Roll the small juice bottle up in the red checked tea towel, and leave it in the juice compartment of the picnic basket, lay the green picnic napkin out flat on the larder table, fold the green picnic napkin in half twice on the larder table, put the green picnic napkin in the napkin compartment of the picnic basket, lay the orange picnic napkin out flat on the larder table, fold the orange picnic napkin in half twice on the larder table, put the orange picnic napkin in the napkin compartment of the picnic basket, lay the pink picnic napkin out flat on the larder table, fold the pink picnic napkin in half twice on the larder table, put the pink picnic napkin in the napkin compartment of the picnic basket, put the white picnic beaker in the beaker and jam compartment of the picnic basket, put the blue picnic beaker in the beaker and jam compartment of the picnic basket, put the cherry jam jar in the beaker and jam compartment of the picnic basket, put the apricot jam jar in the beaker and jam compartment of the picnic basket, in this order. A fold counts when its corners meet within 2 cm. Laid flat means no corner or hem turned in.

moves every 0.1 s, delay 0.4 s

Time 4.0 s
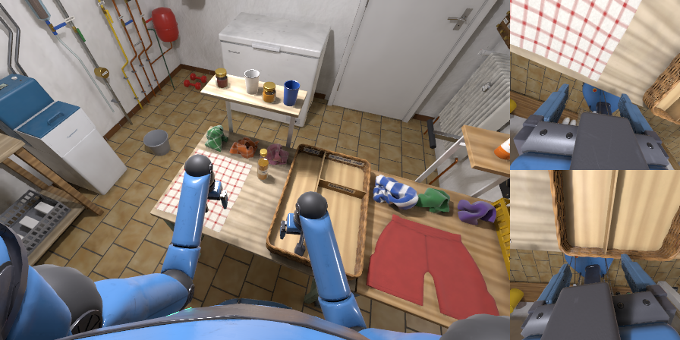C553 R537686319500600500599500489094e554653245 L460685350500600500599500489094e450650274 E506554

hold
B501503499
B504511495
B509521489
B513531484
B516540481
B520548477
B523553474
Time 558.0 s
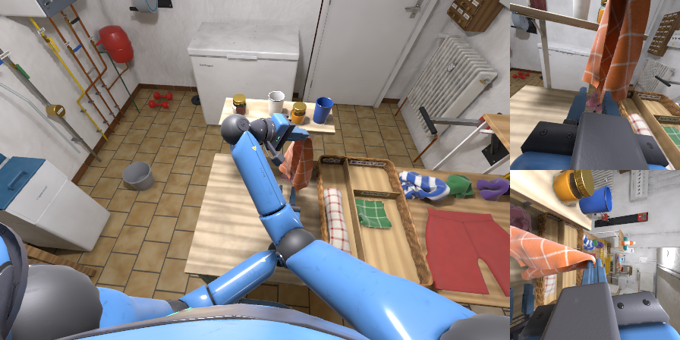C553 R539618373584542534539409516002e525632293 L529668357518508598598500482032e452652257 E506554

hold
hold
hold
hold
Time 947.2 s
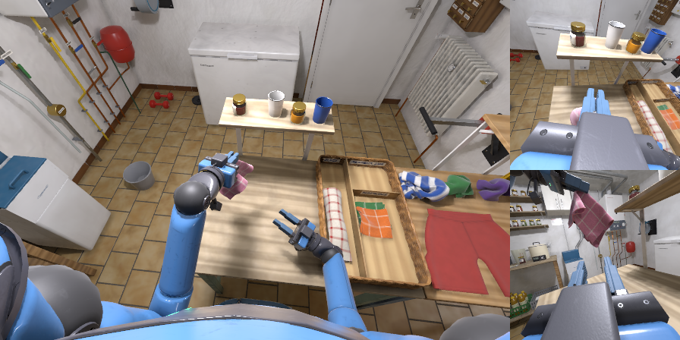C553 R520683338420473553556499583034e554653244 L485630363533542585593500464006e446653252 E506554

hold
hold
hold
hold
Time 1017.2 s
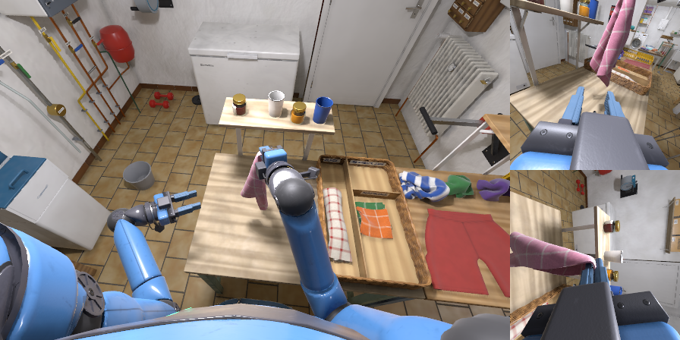C553 R507620360479542588490409541006e547651257 L452667346590517540540500409041e445653258 E506554

hold
hold
hold
hold
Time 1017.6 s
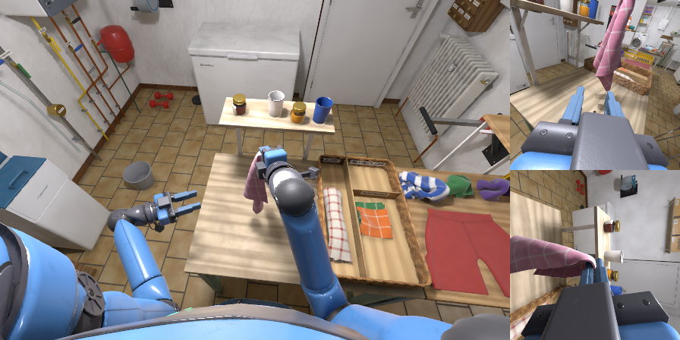C553 R507620360479543588490409541006e547651257 L452667346590517540540500409041e445653258 E506554

hold
hold
hold
hold
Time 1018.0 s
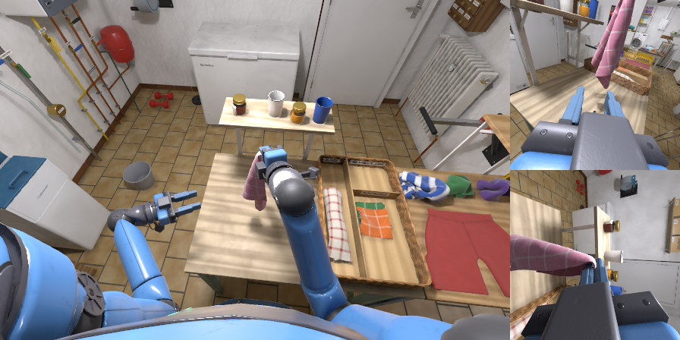C553 R507620360479542588490409541006e547651257 L452667346590517540540500409041e445653258 E506554

hold
hold
hold
hold
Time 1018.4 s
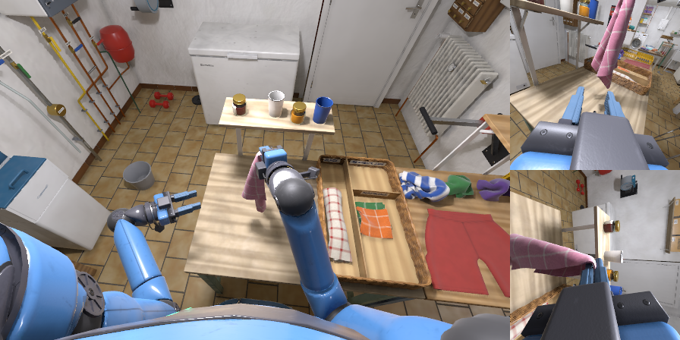C553 R507620360479542588490409541006e547651257 L452667346590517540540500409041e445653258 E506554

hold
hold
hold
hold
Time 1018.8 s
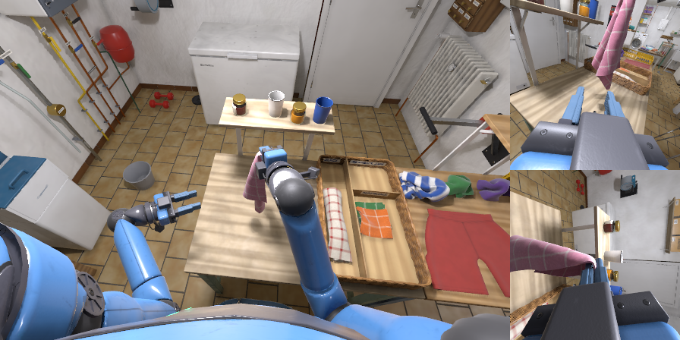C553 R507620360479542588490409541006e547651257 L452667346590517540540500409041e445653258 E506554

hold
hold
hold
hold
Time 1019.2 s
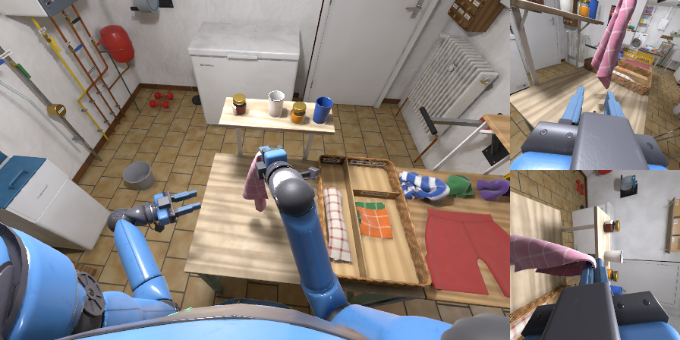C553 R507620360479542588490409541006e547651257 L452667346590517540540500409041e445653258 E506554

hold
hold
hold
hold
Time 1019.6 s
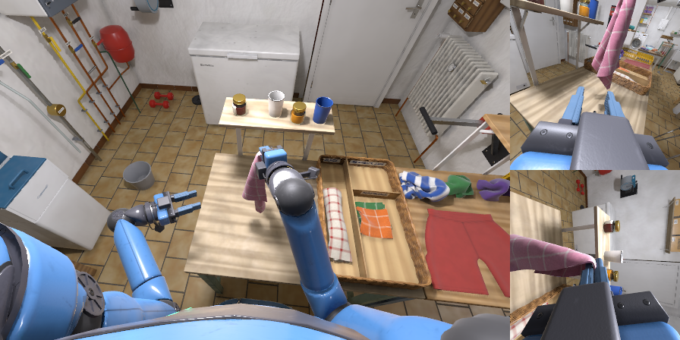C553 R507620360479542588490409541006e547651257 L452667346590517540540500409041e445653258 E506554

hold
hold
hold
hold
